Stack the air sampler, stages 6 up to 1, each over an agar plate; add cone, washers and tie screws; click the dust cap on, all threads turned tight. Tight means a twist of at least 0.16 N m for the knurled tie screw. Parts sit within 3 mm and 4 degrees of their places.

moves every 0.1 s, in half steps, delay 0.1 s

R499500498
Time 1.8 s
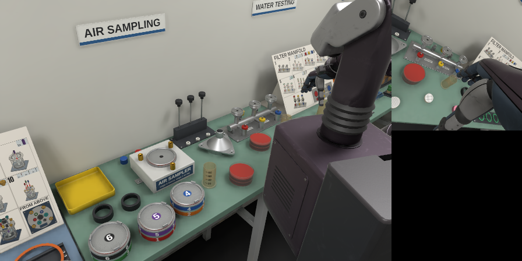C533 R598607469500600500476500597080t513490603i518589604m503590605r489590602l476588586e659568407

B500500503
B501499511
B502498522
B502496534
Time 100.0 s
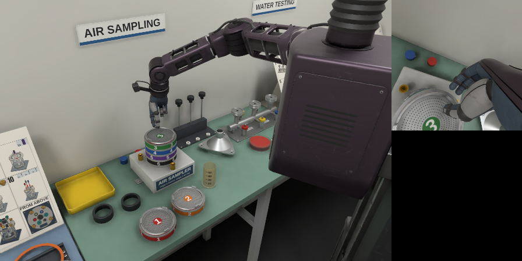C533 R469633469510590458473543586023t512521605i520557605m505557605r492534551l482534546e534557463

R502482499r500500502
Rr500499502
Rr500500502l500500502
Rr500500502
hold
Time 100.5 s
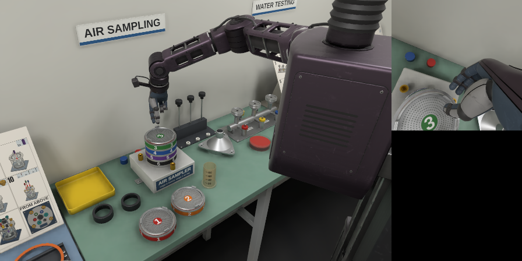C533 R469631469510590458473543586022t512522605i520557605m505557605r492534555l482533550e535555463

Rt500494501i500509500m500503500r500500501
Rt500477501i500527498m500518500r499501513l500499504
Rt500460494i499542491m499535496r498520535l499505524
Rt500457485i498539487m498545487r497556538l495533538
Rt499469485i498528486m498532488r499569520l491567519
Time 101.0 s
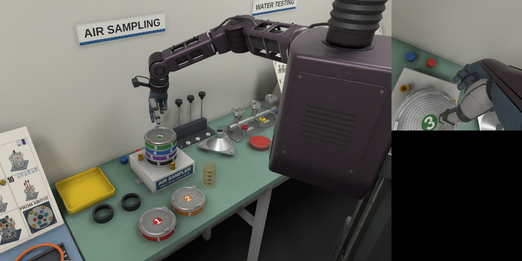C533 R469631469510590458473543586065t512501606i520582604m505575606r491535571l483532558e535555463

Rt500484489r500557498l491564498
Rt501494495m500509495l496540483
Rt501498497r500512494l501514487
R506500498t501502502i499494505m500494505r500495505l504496504
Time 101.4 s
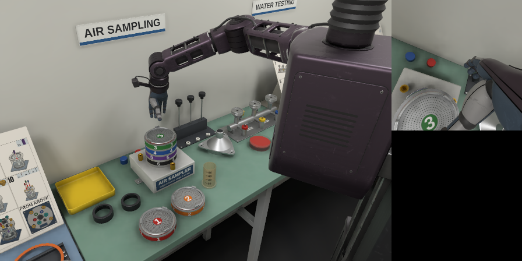C533 R469631469510590458473543586080t512470591i518610590m503607593r490607590l472600576e535555463

R524504503503500500500t500510508i499488509m500487509r500488509l504490510
R550512509507500502500t500511508i500488509m500486509r500487509l502494506
R588520522511500504500t500510507i500493505m500494504r500494504l500495504
R617528529515502503500i500494503m500496502r500496502e599494536
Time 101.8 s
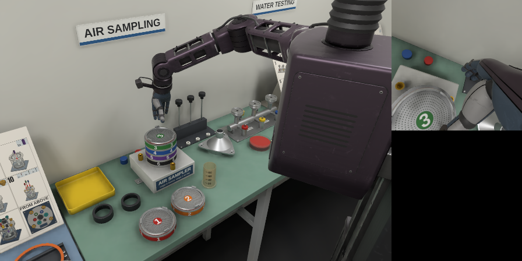C533 R473632470510591460473541587080t513477596i517600598m504599600r490599597l476595581e539555465

R634532533517502504500t500505502i500496502e611494531
R639534533517500504500t500498499
R639532533517500504500t500494497
R639534533518500503500t500499500i500501500
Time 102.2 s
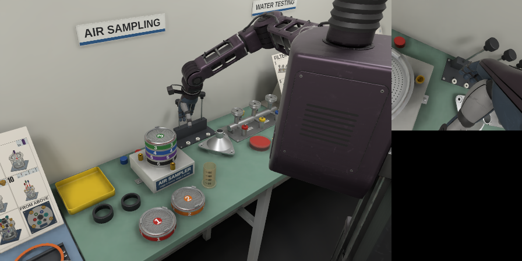C533 R497638477507595470472531591080t513483600i518594601m504595602r490595599l476592583e560554471

R639534536518500503500t500505502i500498501m500498501
R637536533517500504500t500504501i500499500m500500501
R638536534518500503500t500503501
R638534534520500504500i500501500m500501500
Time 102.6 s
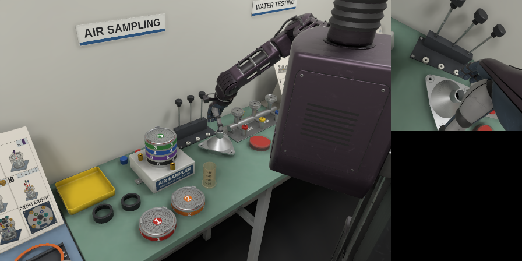C533 R524645485504598482472519594080t513484600i518593602m504594603r490595599l476592583e583556471

R636534536520500504500
R636536536517500504500
R628538532517500504500
R611540528515500503500
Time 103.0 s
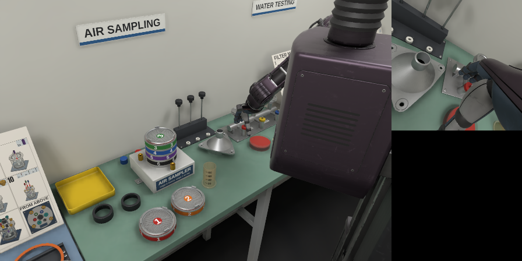C533 R552652492501600494471506596080t513485601i518594602m504595603r490595599l476592583e601555466

R577542519511500501500
R538538510508500501500
R510524502
R500510500
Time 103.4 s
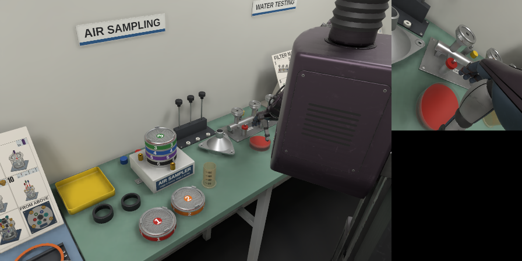C533 R568660497499600502471498596080t513485601i518594602m504595603r490595599l476592583e602556465

hold
hold
hold
hold
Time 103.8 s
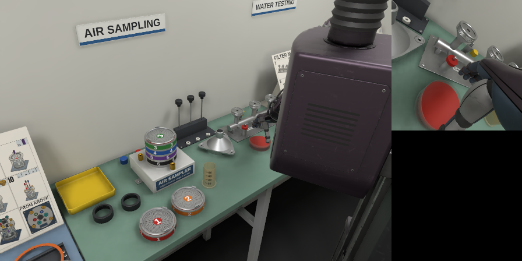C533 R569662497499600503471497596080t513485601i518594602m504595603r490595599l476592583e601557465

hold
R496500501
hold
hold
hold
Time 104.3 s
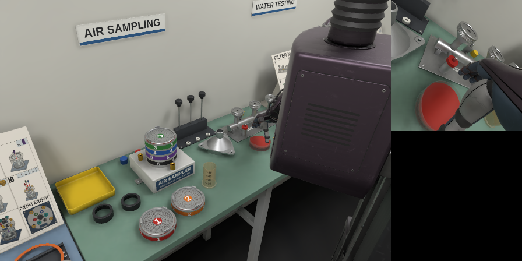C533 R568662497499600503471497596080t513485601i518594602m504595603r490595599l476592583e601557465

R499520498e489518502
R499540498e475534505
R499546498e474538504
R499534498
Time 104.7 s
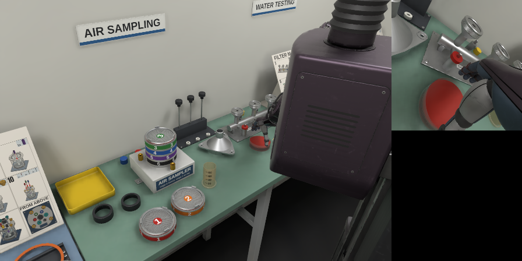C533 R568667497499600503471497596080t513485601i518594602m504595603r490595599l476592583e599560466

R500520497
hold
R499500498
Rt500503502i500493503m500493502r500495503l501495504
Rt500511504i500487504m500487502r500489503l501491506
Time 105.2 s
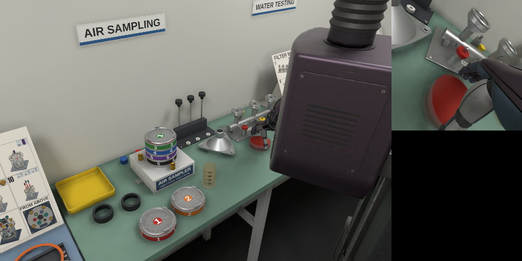C533 R568670497499600503471497596080t513485601i518594602m504595603r490595599l476592583e596564466

Rt500512503i500488503m500488502r500489502l501490506
Rt500504501i500501500m500502500r500495501l500497502
Rt500507502i500501500m500503500
Rt500511503i500498501m500500501
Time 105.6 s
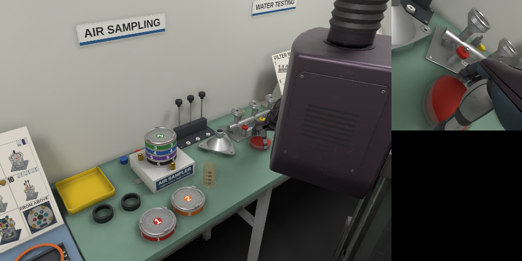C533 R568670497499600503471497596080t513490603i518586605m504587605r490584602l477583588e596564466

Ri500494502
Ri500493502r500498500
Rt500511502i499489503m500494500l500498501
Rr500497500
Ri499491503l500498501
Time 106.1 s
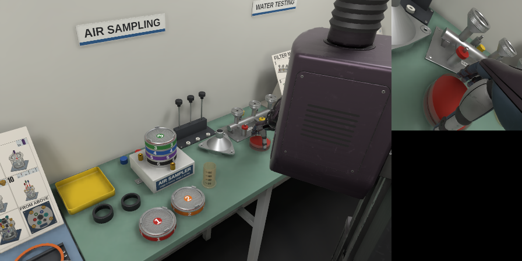C533 R568670497499600503471497596080t513493604i518588605m504588605r490585602l476584588e596564466

Rt500513503m500497501
R499490498
R499474498
R493450495500492500500
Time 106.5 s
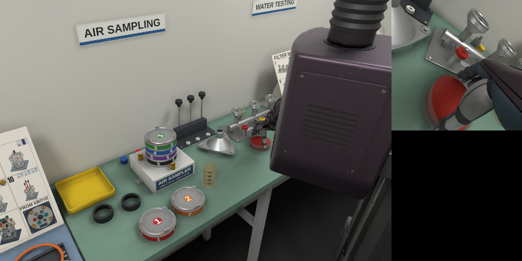C533 R568670497499600503471497596080t513491604i518587605m503587606r489584602l476582589e596564466

R485428492500478500500
R467420483500468500500
R448424476500464500500
R424436467498460501500
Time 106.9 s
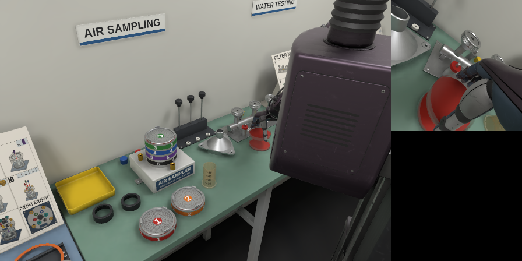C533 R565658496499600503460497592080t513491604i518586605m503587606r489584602l476582589e604555464

R407450459500456500500
R391456454500452500500
R386460450500452500500
R388460449500452500500i500493502r500497501
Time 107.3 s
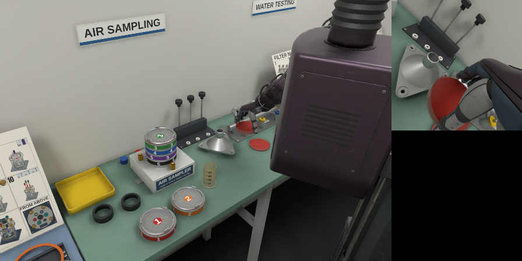C533 R548647488499600502436497576080t513491604i518586605m503587606r489584602l476582589e606552463

R389460450500454500500
R388460449500452500500
R389462450500452500500t499514503i499493502r501499500
R388460449500452500500
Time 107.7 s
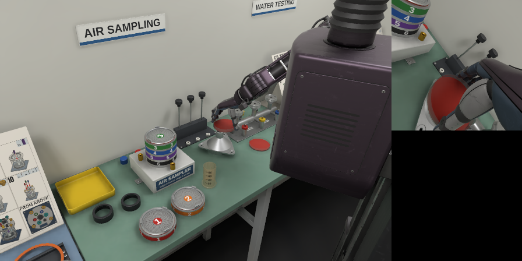C533 R527639479498600501415498553080t513491604i518586605m503587606r489584603l476582589e600554466

R389460450500452500500
R388460449500452500500e420504521
R388460449500452500500e411498519
R388460449500452500500
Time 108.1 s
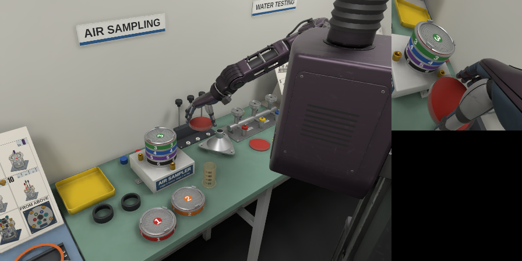C533 R505632469498600500403498523080t512491604i518587605m503587606r490584602l476582589e588558470

R389462448500452500500
R396470452498456501500
R407486456500460503500
R432508466501468502500t501513503m501498500r500498501
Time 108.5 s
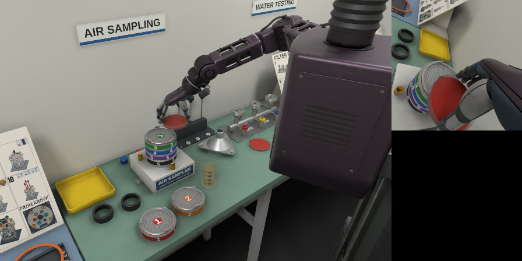C533 R483625460498600499400498491080t512491604i518587605m503587606r490584602l476582589e568557472

R460528479501476502500
R484530490500486500500
R497518497
Rr500499500
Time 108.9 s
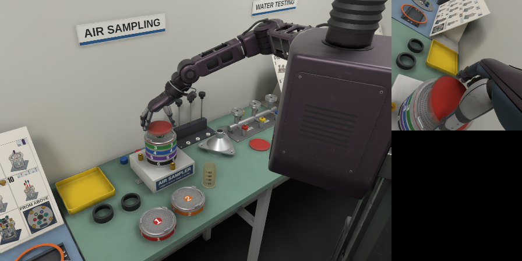C533 R473628456498600499404498473080t513491604i518587605m504587606r490584603l476582589e557559470

hold
hold
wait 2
R502498496
R505498496
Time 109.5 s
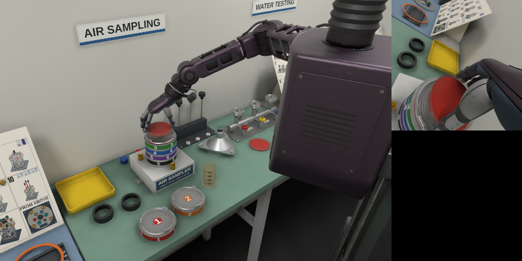C533 R473629456498600499404498473080t513491604i518587605m504587606r489584603l476582589e557560470

hold
hold
hold
R499512496498500501500
R499524496497500503500
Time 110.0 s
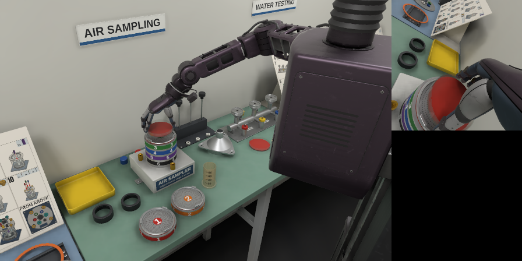C533 R473629456498600499404497473080t513491604i518587605m504587606r489584603l476582589e557560470

R502530496
R502524496
R500514497
hold
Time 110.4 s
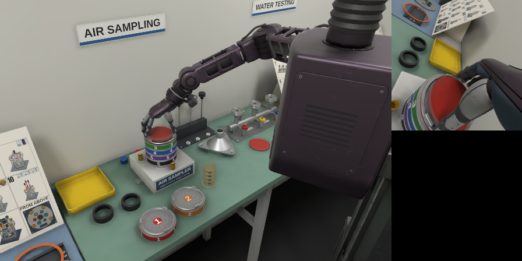C533 R473634455496600497404496473080t513491604i518587605m504587606r489584603l476582589e556563470

hold
hold
R502502499t500506502i499496501m500499500
Rt499500500i500501500m500499500r500500501
Rt500498499i500502499m500502499r500502500l500502499
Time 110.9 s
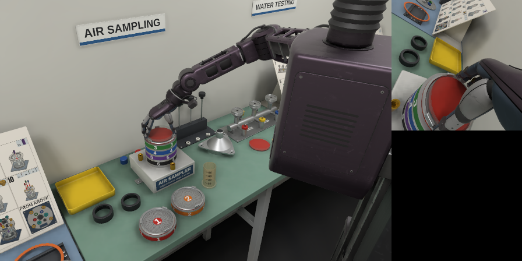C533 R473635455497600498404496473080t513490603i517587605m504587606r489584603l476582589e556563469

R500498497t500497498i500505498m500505498r500505500l500503498
R500486497t500494497i500508496m500509497r500510496l500508495e503488503
R500474497t500494496i500509495m500506497r500509496e504480505
R500466497t500497498i500507496l500507495
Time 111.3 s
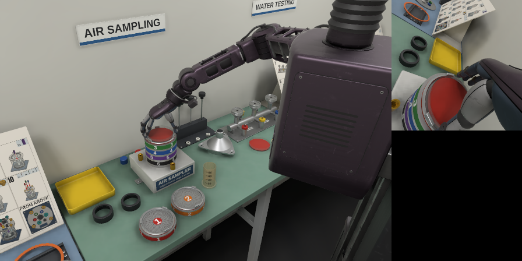C533 R473633455497600498404496473080t513485601i517590604m504594603r489591601l476588586e556562470

R502468496i500504497r500503499l500504497
R499476496t499501500m500501500l500503498
Rt498501500
Rt499500500
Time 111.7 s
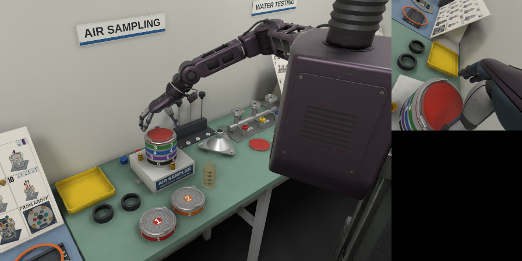C533 R473628455496600498404496473080t512484600i517592603m504596602r489596599l476593582e557559470

Rt502499500
Rt502499500
Rt501500500
Rt500501501i501501499m500499500r500493501l500499501
Rt500503502i502499500m501497501r500469500l501485507
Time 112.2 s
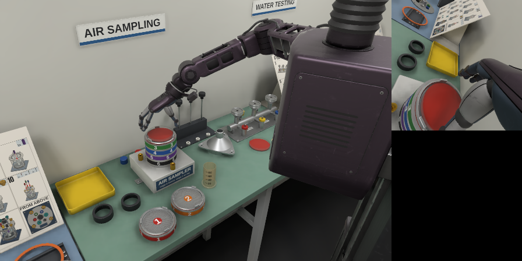C533 R473628455497600498404496473080t513484600i517592603m504596602r489596599l476594582e557559470

Rt500505503i502498501m501495503r501444480l504453502
Rt500505503m501495503r502448459l506442479
Rr500471461l504460463
Ri501500500r501493478l502485468
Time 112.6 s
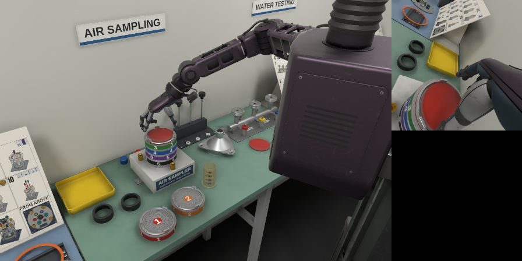C533 R473628455497600498404496473080t513488603i519589604m505592604r491540581l480547584e557559470

Rr501499495l500498487
Rr501500498l501500497
R502490496t500516501i500489501m500488500r500501496l501500497
R502476490502502496500
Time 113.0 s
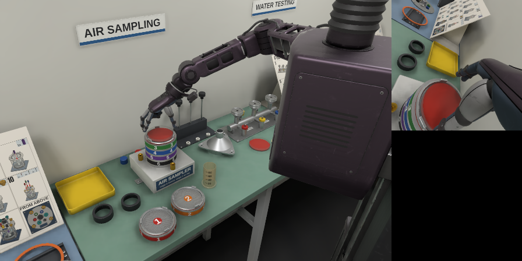C533 R473628455497600498404496473080t513490603i520589604m505590605r492533559l482532553e557559470

R505474475503504492500t500514500i500488500m500488500r500500498l500500498
R509486455504504489500t500511500i500489500m500488500
R517508430504504483500t500514500i500489500m501488500
R523530407506506476500t500515500i500488500m501488500
